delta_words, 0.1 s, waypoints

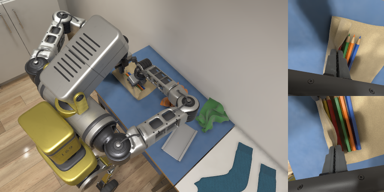R 49 909 632, -15 97 19, 77 0 63, 2. L -29 909 717, 3 100 -4, 77 0 63, 2. Base. Camera 1789, 9 85 52, 99 -11 0

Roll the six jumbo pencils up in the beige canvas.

R right 2 up 10 away 2 tipnear 1 close 2 L right 3 up 10 away 2 tipaway 0 close 2 B500500500
